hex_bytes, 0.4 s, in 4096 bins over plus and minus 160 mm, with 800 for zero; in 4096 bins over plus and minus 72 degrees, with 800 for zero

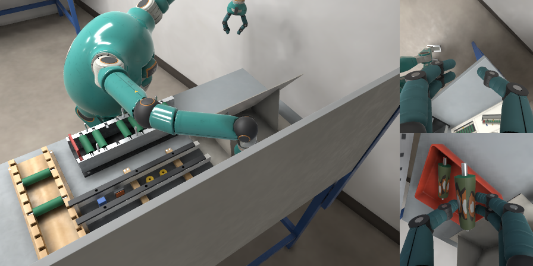R 220 877 622, 24 96 11, -94 20 28, 24, tips 0 -21 145, 12 20 146, -12 20 147. L 206 801 1385, -1 100 0, 98 1 -22, 35, tips 0 27 145, 12 -25 147, -12 -26 147. Base. Camera 984, 4 75 66, 100 -5 0

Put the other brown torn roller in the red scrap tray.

72276D994800800800ED8800800800800800800800800800800800800800800800B87800800800800800800800800800812802802
